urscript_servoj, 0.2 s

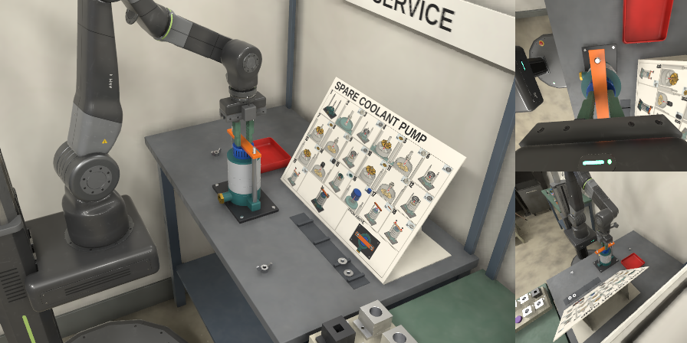R joints -10 21 99 0 60 100, 462 4 195, 0 0 -100, 100 0 0, 23. Torso joints 466. Base. Camera -43 -1059 873, 38 74 -55, 89 -46 0
servoj([-0.1715, 0.3748, 1.7268, 0.0003, 1.0391, 1.7453])
rq_move(201)
set_torso([0.466])
set_base([0.000, 0.000, 0.0000])

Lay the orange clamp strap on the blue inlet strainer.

servoj([-0.1694, 0.3764, 1.7261, 0.0004, 1.0391, 1.7433])
rq_move(171)
